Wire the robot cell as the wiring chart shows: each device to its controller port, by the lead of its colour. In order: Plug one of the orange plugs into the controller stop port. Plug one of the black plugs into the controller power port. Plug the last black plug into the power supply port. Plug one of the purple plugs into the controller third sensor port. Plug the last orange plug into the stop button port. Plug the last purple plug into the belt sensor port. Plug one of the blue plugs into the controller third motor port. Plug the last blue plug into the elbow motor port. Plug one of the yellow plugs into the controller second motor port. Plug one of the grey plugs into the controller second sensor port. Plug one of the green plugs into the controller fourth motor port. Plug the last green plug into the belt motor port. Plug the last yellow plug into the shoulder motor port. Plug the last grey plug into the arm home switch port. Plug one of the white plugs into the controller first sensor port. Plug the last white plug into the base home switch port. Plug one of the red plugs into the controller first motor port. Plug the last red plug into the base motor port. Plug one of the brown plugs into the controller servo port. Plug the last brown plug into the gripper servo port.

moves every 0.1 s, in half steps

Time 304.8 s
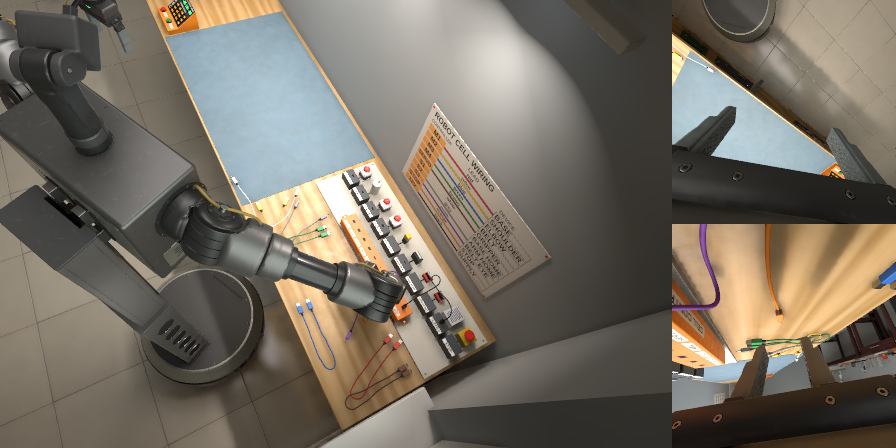C564 R541823363445567550433500426040e546717309 L363716491501600500419500559110e308628467

R469498530500510500500
R470498527500510500500
R481498520500508500500
R489500512
hold
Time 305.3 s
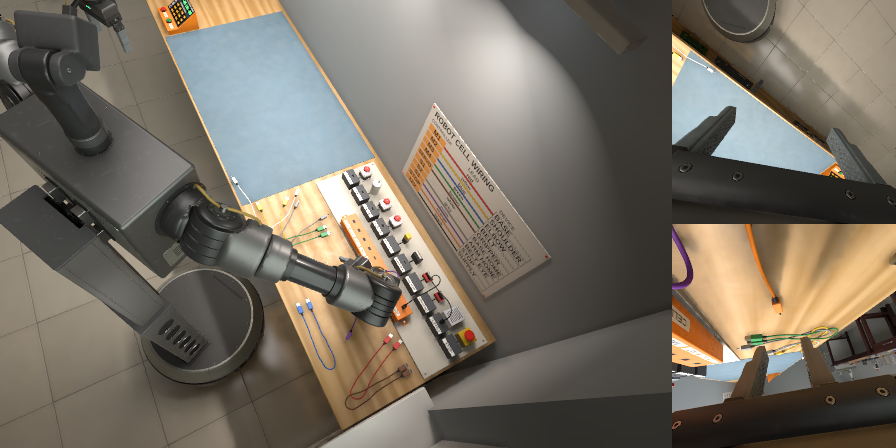C564 R535823368448567553429500430040e545718307 L363716491501600500419500559110e308628467

hold
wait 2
L500504500
R500498500e503498497 L500512500e500512500
Re506500492 L500522500e500522500
Re506504486 L500530500e499532498
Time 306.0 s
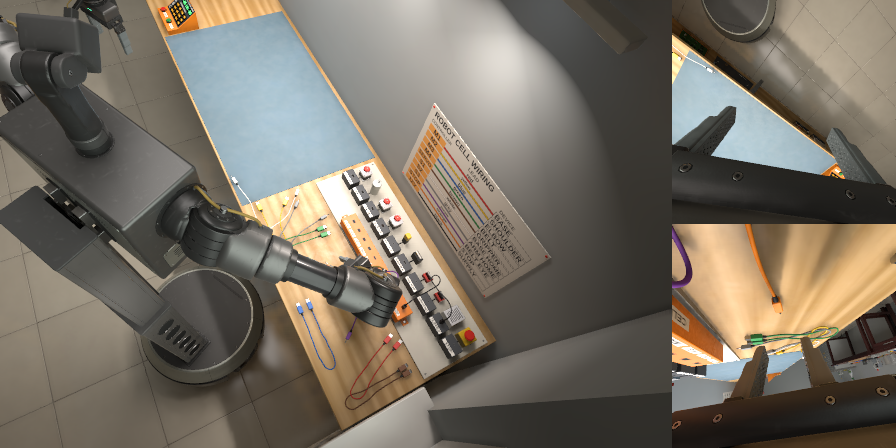C564 R535823368448567553429500430040e546718307 L363718491501600500419500559110e308630467

Re505508482 L500536500e499536498
Re504510478 L500540500e500542500
Re504510478 L500542500e500544500
Re503512480 L500540500e500542500
R500500500e501512483 L500538500e499538498
